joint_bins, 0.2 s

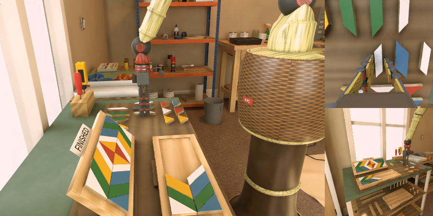R joints 23 38 39 77 1 26 -9, 575 -232 39, 0 1 -100, -25 -97 -1, 29. Torso joints 373. Base. Camera 837 759 445, -31 -88 -37, -94 34 -1

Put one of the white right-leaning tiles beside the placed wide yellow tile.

128 128 128 128 128 128 128 24 128 128 128 128
